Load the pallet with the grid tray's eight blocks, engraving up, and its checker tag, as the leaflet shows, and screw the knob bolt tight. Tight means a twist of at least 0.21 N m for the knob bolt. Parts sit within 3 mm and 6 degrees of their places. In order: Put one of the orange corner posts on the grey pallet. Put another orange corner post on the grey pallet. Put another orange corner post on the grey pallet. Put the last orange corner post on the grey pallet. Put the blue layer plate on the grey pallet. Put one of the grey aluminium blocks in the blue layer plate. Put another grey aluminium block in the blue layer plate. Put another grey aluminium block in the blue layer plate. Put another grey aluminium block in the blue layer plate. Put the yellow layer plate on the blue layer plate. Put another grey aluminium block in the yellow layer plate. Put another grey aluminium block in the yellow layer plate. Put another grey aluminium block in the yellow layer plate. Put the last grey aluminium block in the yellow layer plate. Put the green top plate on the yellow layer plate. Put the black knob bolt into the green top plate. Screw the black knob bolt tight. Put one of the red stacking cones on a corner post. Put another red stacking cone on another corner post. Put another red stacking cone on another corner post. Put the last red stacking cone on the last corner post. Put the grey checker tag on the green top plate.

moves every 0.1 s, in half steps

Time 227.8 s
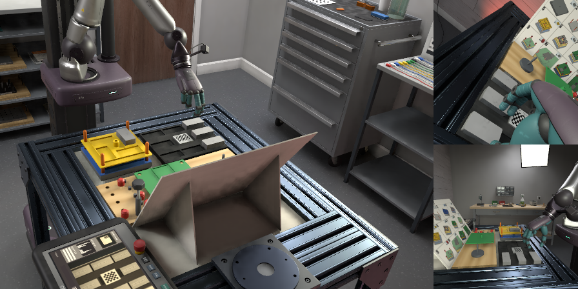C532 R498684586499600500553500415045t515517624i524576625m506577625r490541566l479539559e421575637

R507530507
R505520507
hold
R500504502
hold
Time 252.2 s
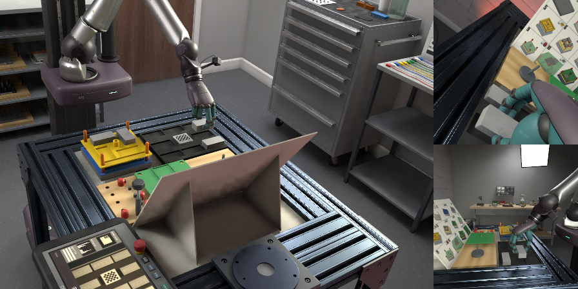C532 R508686572500600500550500414029t515525624i524568625m506568625r490543556l478542551e439584645

R483434494500528500500
R474438486498534500500
R465444479498540500500
R452458469500542500500
R441472459500544500500
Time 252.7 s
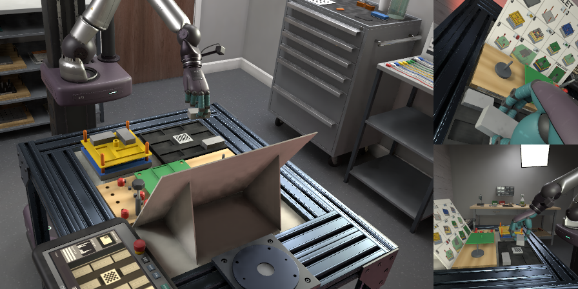C532 R503675569501600500529499404029t515525624i524568625m506568625r490543556l478542551e436584651

R430484452500544500500
R425494447500544500500
R425498445500542500500
R425500443498542500500
R425500443498542500500
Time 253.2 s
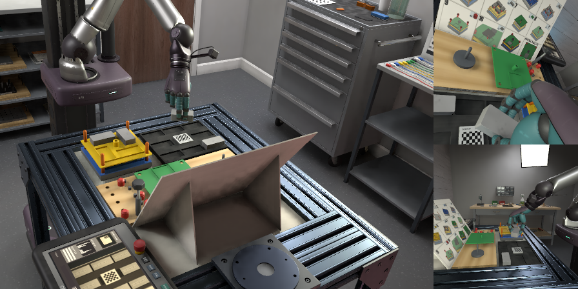C532 R489674559501600500499500400029t515525624i524568625m506568625r490543556l478542551e439585652

R426498441498544500500
R423496443500544500500
R423496443500544500500e535522483
R421496444500544500500
R421500448500542500500
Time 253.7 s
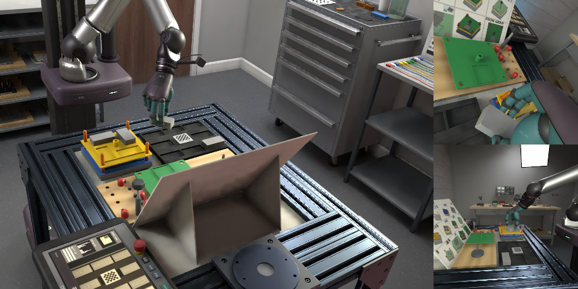C532 R476674548501600499472499404028t515525624i524568625m506568625r490543556l478542551e445589649

R421500448498542500500
R421500448500542500500
R421498446500544500500
R419496446500544500500
R417498444498544500500
